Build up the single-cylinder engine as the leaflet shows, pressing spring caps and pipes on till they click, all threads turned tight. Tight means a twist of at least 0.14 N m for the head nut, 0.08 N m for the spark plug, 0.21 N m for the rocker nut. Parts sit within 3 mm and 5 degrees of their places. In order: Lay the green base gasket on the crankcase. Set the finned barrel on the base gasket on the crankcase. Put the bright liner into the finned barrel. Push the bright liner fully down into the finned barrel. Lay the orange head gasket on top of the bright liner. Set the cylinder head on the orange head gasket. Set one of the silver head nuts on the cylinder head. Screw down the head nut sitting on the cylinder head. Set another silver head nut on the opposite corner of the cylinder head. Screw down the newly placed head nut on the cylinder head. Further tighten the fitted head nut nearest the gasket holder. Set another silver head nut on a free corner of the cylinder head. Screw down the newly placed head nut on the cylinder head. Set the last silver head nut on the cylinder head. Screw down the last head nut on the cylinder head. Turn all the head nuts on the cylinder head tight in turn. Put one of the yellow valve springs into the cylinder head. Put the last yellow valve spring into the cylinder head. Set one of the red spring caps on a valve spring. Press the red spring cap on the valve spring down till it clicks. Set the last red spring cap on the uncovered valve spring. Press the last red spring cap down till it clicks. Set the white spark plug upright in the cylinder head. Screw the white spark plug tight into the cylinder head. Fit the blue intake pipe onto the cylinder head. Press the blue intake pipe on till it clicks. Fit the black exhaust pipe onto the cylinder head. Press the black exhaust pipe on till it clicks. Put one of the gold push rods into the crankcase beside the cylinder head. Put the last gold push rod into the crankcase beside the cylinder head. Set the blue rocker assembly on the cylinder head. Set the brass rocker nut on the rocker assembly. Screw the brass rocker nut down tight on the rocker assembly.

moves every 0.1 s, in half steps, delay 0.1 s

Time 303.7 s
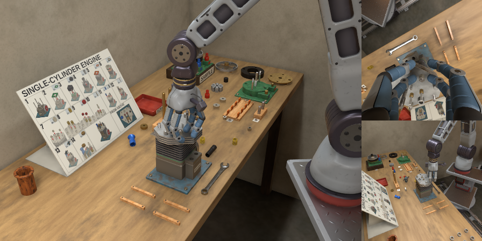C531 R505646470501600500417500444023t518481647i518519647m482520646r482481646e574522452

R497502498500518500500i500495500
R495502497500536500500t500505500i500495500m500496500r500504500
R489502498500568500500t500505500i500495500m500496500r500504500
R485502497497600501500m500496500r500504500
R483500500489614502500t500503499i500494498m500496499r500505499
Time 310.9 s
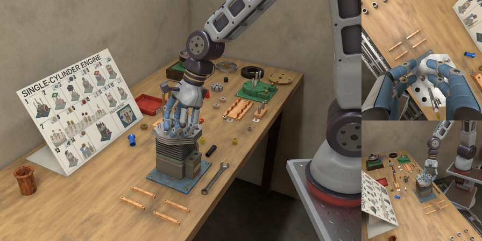C531 R499644471474596487441495580021t519482647i518519646m482519647r482480646e579520454

R504512488532390468500
R510510492528388478500i500497499r500497502
R515506496520386489500i500494498r500498502
R517504500512384496500i500493498r500499502
R518504503506384499500
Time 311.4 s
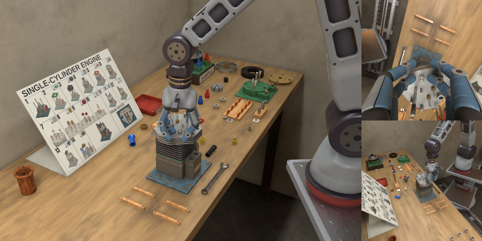C531 R502646469500600499400500494024t519482647i518522647m482519646r482479647e573522452

R512504504500414500500r500500501
R505502503500460500500i500499500
R499504502500490500500
R500504500r500499501
Rt500502499r500501500
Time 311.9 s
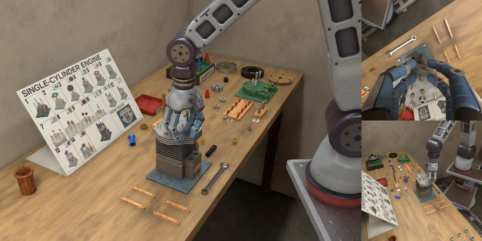C531 R504646470501600500415501448021t519482647i518519646m482519646r482480647e574522452

Rt500506499i500496500m500497500r500505500
R498504499499504502500m500496501r500506500
R496502499499514502500t500505500i500495500
R494502498498528499500i500495500m500496500r500505500
R492504497498558499500i500498499m500497499r500503499
R486504495500590500500t500511495i500483492m500482492r500518492
